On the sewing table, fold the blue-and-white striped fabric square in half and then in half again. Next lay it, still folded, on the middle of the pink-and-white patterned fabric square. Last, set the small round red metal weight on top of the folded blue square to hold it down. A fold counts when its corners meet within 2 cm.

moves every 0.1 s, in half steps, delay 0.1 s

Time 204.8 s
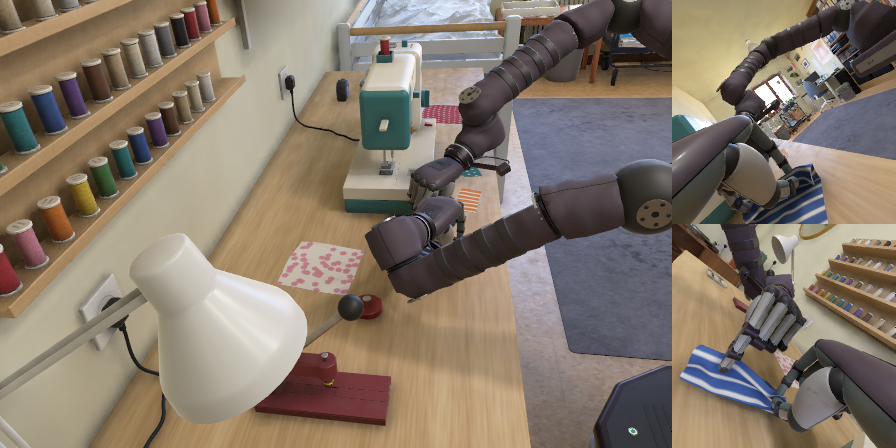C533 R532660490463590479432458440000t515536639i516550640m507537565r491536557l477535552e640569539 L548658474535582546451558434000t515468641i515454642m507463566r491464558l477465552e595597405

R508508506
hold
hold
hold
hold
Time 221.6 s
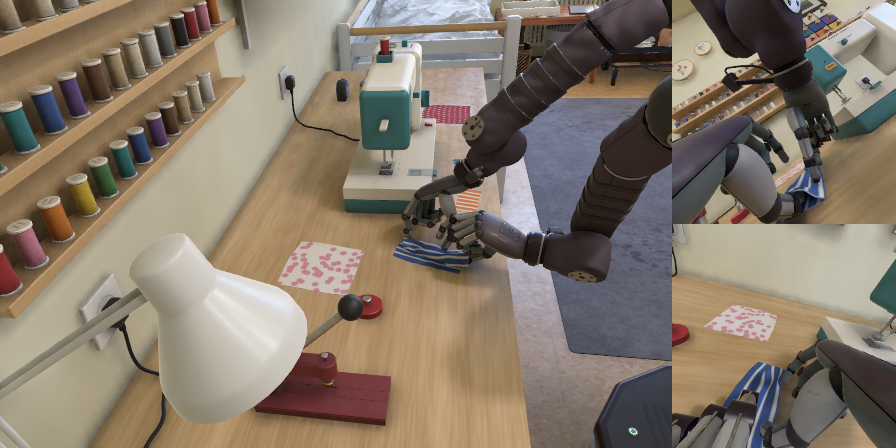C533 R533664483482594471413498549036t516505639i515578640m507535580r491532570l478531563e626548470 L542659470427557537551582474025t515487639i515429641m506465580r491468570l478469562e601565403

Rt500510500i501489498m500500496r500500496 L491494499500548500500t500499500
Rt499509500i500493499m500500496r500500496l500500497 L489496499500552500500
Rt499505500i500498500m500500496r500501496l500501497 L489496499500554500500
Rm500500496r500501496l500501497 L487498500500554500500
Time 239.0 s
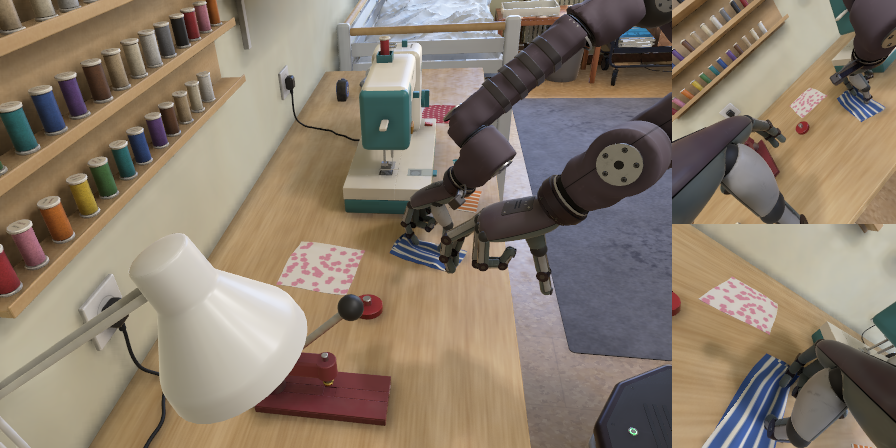C533 R533664480500600500417500555024t514513639i515570640m507535580r491532570l478531562e624551484 L547625404492600504590509457114t515525637i523391640m507391640r491468570l478469562e647518371

R502502499t501505500i501495500
hold
Ri500495500
Rt500504500i500496500
Ri500496500
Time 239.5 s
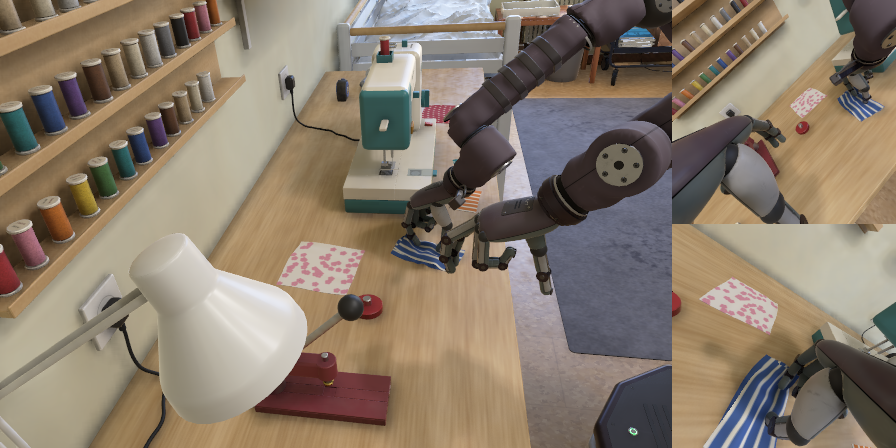C533 R533664480500600500417500555018t515517639i515565640m507535580r491532570l478531562e624551484 L547625404492600504590509457114t515525637i523391640m507391640r491468570l478469562e647518371

Rt500504500i500496500
Rt500504500i500496500
Rt500504500i500496500
Rt500504500i500496500
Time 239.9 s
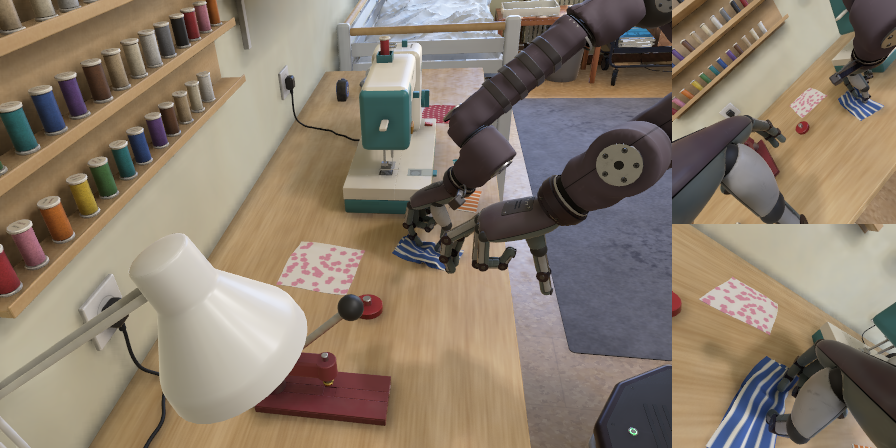C533 R533664480500600500417500555013t515520639i515561640m507535580r491532570l478531562e624551485 L547625404492600504590509457114t515525637i523391640m507391640r491468570l478469562e647518371

Rt500504500i500496500
Rt500504500i500496500
Rt500504500i500495500
Rt500499500i500495500
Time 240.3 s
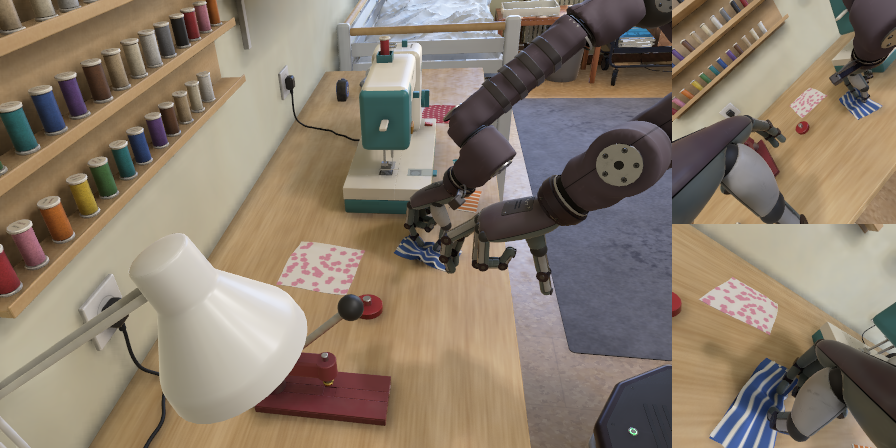C533 R533664480500600500417500555007t515524639i515556640m507535580r491532570l478531562e624551485 L547625404492600504590509457114t515525637i523391640m507391640r491468570l478469562e647518371

Ri500495500
Ri500495500
Ri500495500
Ri500496500
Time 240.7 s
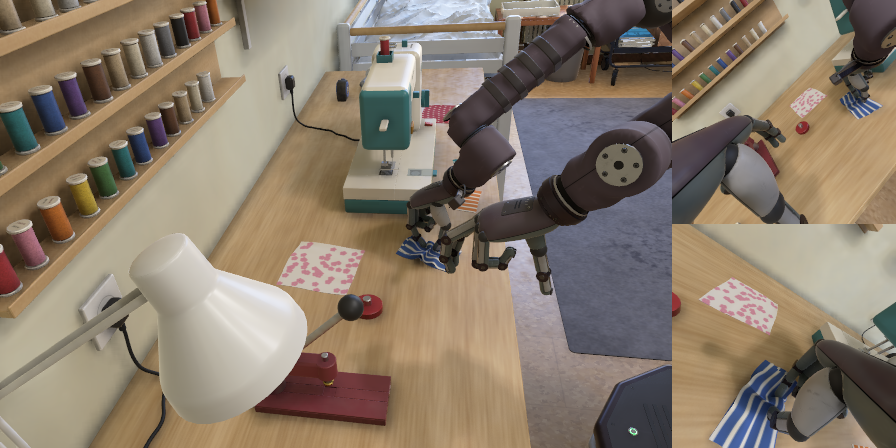C533 R533664480500600500417500555005t515523639i515550640m507535580r491532570l478531562e624551484 L547625404492600504590509457114t515525637i523391640m507391640r491468570l478469562e647518371

Ri500495500
Ri500496500
Ri500495500
Rt500504500i500498499
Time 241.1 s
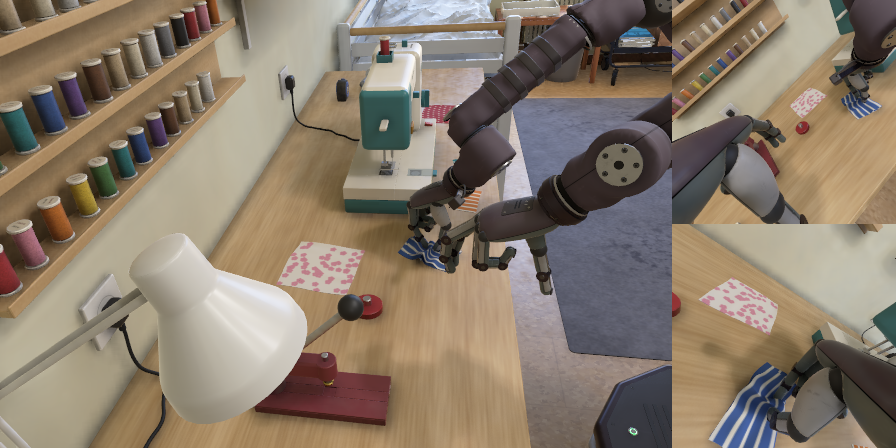C533 R533664480500600500417500555003t515522639i515545641m507535580r491532570l478531562e624551484 L547625404492600504590509457114t515525637i523391640m507391640r491468570l478469562e647518371

Rt501508499i501495497m500500498r500500498l500501499
Rt501512498i502492496m500500496r500500496l500501497
hold
Rm500500496r500500496l500501497
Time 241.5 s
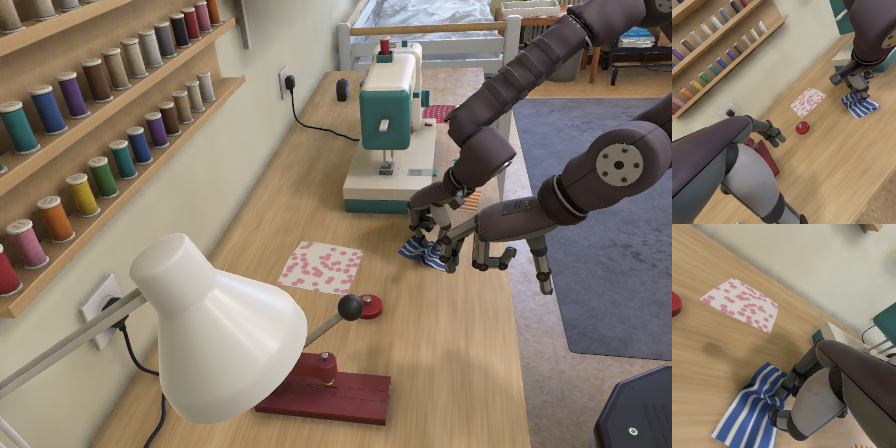C533 R533664480500600500417500555000t515527639i516542639m507536578r491532567l478532560e624551485 L547625404492600504590509457114t515525637i523391640m507391640r491468570l478469562e647518371

Rt501508498i501493497m500500496r500501496l500501497
Rm500500496l500501497
Rm500500496r500501497l500501497
Rm500500496r500501497l500501497
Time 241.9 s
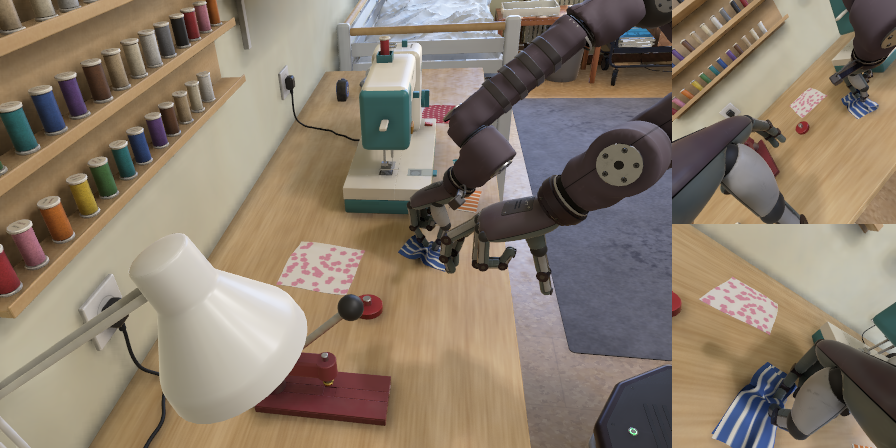C533 R533664480500600500417500555000t515527639i517542639m507536573r491533563l478533556e624551485 L547625404492600504590509457114t515525637i523391640m507391640r491468570l478469562e647518371

Rm500500496r500501497l500501497
Rm500500496r500501497l500501497
Rm500501497r500501498
Rm500501498r500502498
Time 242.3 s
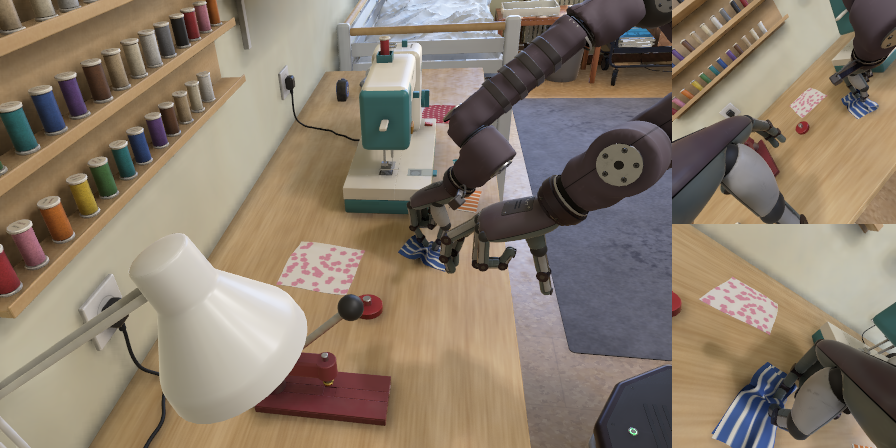C533 R533664480500600500417500555000t515527639i517542639m507536568r491535559l478535553e624551485 L547625404492600504590509457114t515525637i523391640m507391640r491468570l478469562e647518371

Rm500502498
Rl499501500
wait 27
R503492501 Lt500485502i500510500m500510500
R501482502 Lt500482502i500513500m500512500
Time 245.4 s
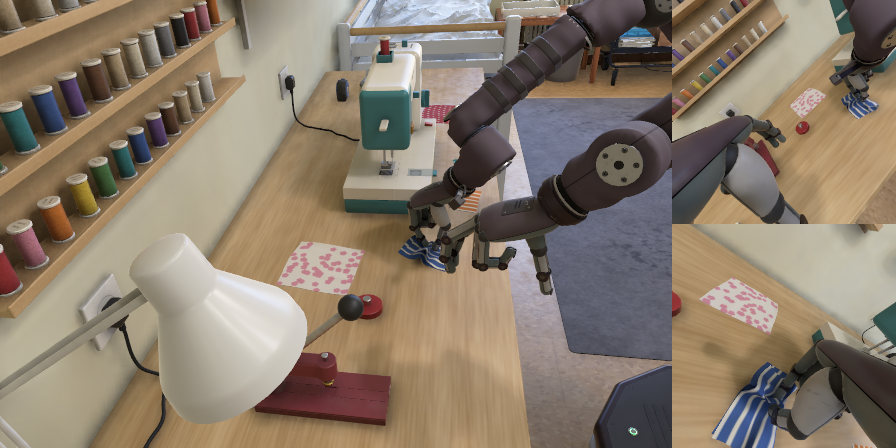C533 R533664480500600500417500555000t515527639i517542639m507538565r491536558l477536552e624551485 L547625404492600504590509457113t515521638i523393640m507393640r491468570l478469562e647518371

R497470503503500503500 Lt500484501i500512500m500512500
R493462504504500507500 Lt500487500i500512500m500512500
R490454507509500514500 Lt500487500i500512500m500512500
R485450513512500519500e518474463 Lt500488500i500512500m500512500
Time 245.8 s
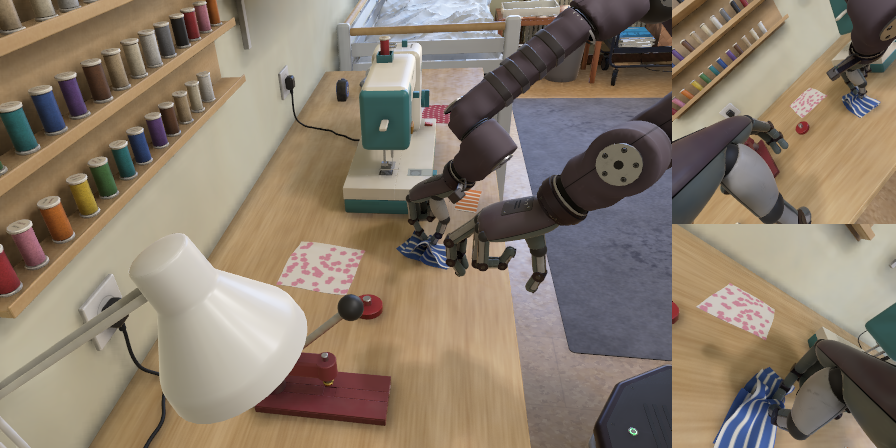C533 R531658481496600503417496555000t515527639i517541639m507538565r491536558l477536552e626548484 L547625404492600504590509457074t515500639i523411640m506410640r491468570l478469562e647518371

R480444515516500524500e518474446 Lt500490500i500512500m500512500
R474442519519500527500e517480434 Lt500492500i500512500m500512500
R471444520521500531500 Lt500494500i500512500m500512500
R469452521524500534500t501508498 Lt500496500i500510500m500511500
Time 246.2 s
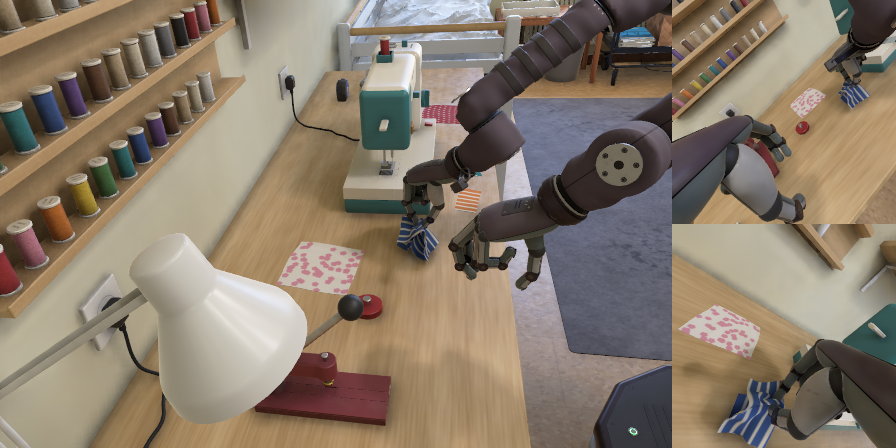C533 R526649485481597513419477553000t515527639i517541639m507538565r491536558l477536552e629544474 L547625404492600504590508457047t515488639i523426641m506426640r491468570l478469562e647518371

R478470516524500534500 Lt500497500i500505500m500505500
R487484511523500533500 Lt500502500i501500500m500501500
R495492504516500522500 Lt500502500i500502499m500502499r500500499l500500499
Lt499500500i500501500m500501500r500500501l500500501
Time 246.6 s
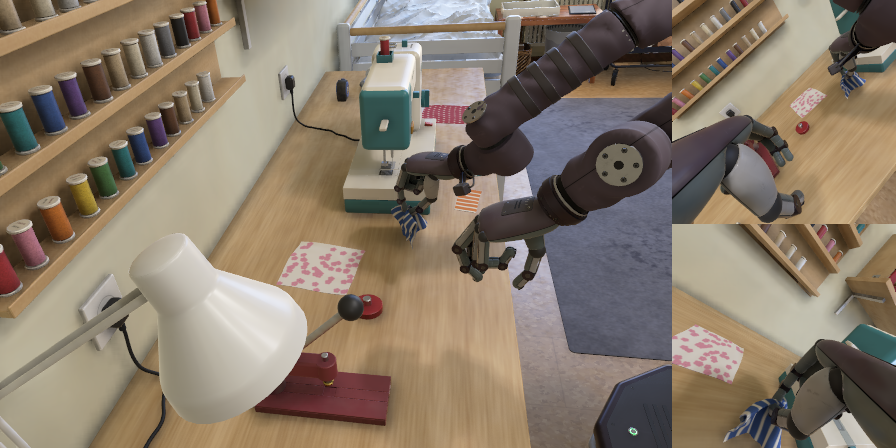C533 R522645487463590524425456549000t515527639i517541639m507538565r491536558l477536552e630547457 L547625404492600504590509457042t515488640i524431640m506431640r491468570l478469562e647518371

Lt500498500r500501500l500500501
Lt500493500i500502500m500502500r500500498l500499499
R503500501 Lt500498500i500501500m500501500r500500499l500500499
Lt500495499i500503499m500503499r500500499l500500499
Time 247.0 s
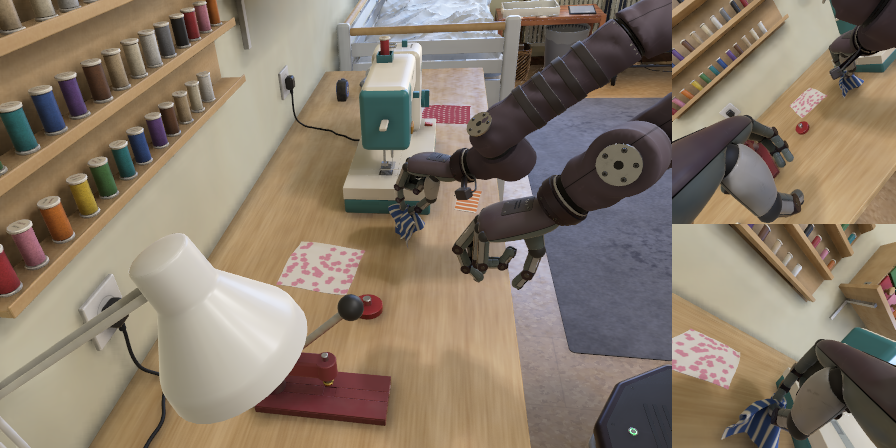C533 R522644487462589525426454549000t515527639i517541639m507538565r491536558l477536552e631547455 L547625404492600504590509457035t515483640i524434640m506433640r491468568l478468562e647518371

Lt500492499i499504499m500504499r500499497l500500497
Lr500500496
Lt501494500r500500496l500499497
R503500501501500502500 Lt500506501i501496501m500496501r500501504l500500503
